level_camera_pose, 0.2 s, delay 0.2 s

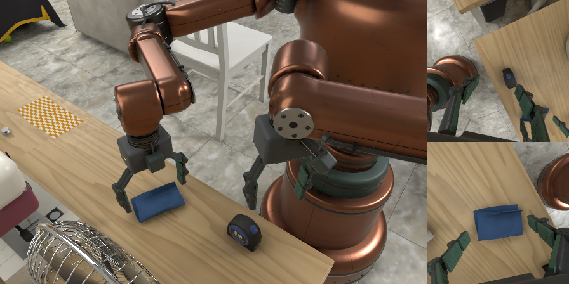R -141 678 514, 0 100 0, 83 0 56, 128. L 113 550 414, 0 100 0, -97 0 -25, 85. Camera 1466, -1 71 71, 100 1 0
R465670378500600500583500556128 L528638353500600500403500475085

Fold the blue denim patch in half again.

R466671378500600500590500543128
